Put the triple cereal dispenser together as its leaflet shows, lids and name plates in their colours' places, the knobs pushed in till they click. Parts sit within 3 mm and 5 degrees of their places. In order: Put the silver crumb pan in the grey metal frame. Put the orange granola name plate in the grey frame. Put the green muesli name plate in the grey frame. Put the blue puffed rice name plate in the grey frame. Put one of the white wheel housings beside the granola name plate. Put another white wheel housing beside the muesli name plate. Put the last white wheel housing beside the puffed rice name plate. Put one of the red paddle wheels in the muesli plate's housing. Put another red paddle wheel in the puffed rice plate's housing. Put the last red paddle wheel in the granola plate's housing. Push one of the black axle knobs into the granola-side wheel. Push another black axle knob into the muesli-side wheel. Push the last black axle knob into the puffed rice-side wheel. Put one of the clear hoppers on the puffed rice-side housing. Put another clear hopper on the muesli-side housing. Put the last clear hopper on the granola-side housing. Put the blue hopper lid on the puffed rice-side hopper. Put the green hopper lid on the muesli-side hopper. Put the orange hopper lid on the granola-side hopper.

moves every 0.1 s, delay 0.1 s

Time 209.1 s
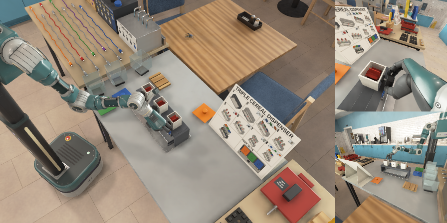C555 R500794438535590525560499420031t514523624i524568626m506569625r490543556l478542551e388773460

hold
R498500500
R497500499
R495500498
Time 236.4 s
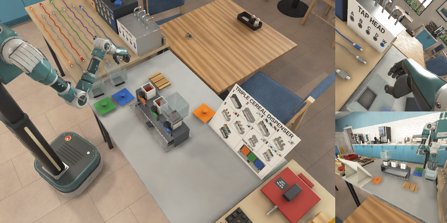C555 R428792554499600501575500566028t515525624i521569626m504569625r487569621l473571609e380776467

R499524500499500499500
R498529500
R498527500
R498524500
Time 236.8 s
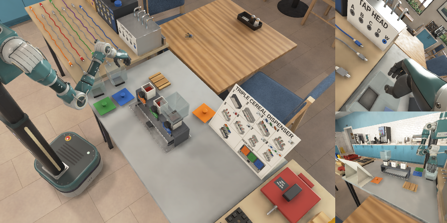C555 R428801554499600500575500566028t515525624i521569626m504569625r487569621l473571609e378777464

R499517499
R499508500
hold
hold
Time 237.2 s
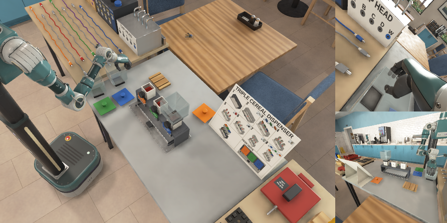C555 R428807554500600500575500566028t515525624i521569626m504569625r487569621l473571609e377778463

Rt500503500i500496500m500497500r500498500l500498500
Rt500505500i500494500m500495500r500496500l500495500
Rt500505500m500495500
Rt500504500i500494500m500495500r500496500l500495500
Rt500504500i500494500m500495500r500496500l500495500
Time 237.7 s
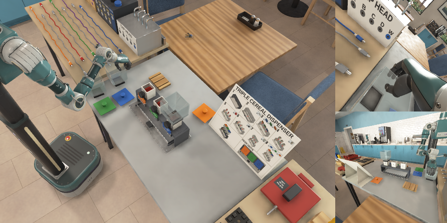C555 R428807554500600500575500566020t515529624i521563626m504564625r487566621l473567609e377778463

Rt500504500i500494500m500495500r500496500l500495500
Rt500504500i500494500m500495500r500496500l500495500
Rt500504500i500494500m500495500r500496500l500495500
Rt500504500i499498500m500495500r500496500l500494500
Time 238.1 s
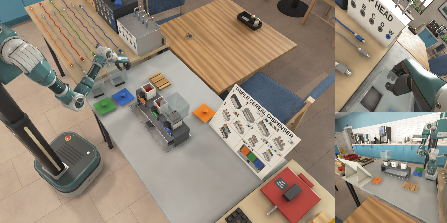C555 R428807554500600500575500566008t515534624i522556626m504558626r487561621l472560609e377778463

Rt500504500i499500499m500494500r500496500l500494500
Rt500505500r500496500
R499497500499500502500t500502499i500496499m500500499r500493500l500494500
R500495500497500505500t501506498i500493499m500500499r500491500
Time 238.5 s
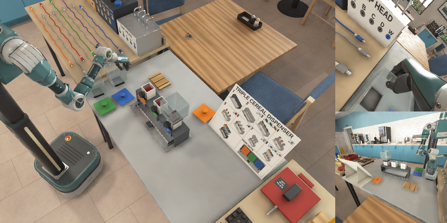C555 R428807554499600500575500566001t515538625i521555625m504552626r487556621l472553609e377777464

R502491501494499508500t501509496i500491498m500498498
R502489502491499511500t501511496
R502486502490499512500t501512496i499492497m500498499
R501486502491499512500i499493498
